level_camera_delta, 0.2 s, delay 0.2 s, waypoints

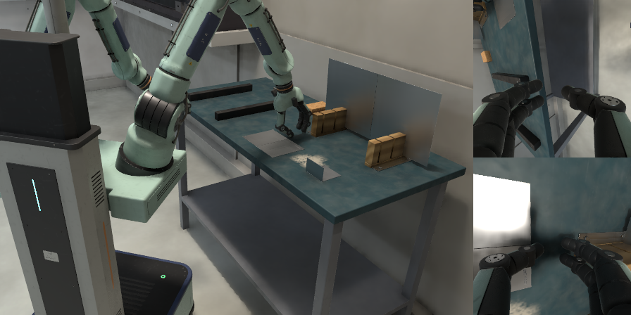R 230 616 1447, 30 94 18, 81 -35 47, 28, tips 0 -26 176, 15 25 178, -15 24 178. L -211 591 1532, 60 74 30, -66 67 -33, 30, tips 0 27 177, 15 -25 178, -15 -25 178. Camera 1451, 1 45 89, 100 -1 0

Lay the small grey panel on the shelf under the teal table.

R499511503t500500500i500500500m500500499 L500500500500499500499t500499500i500500500m500500500
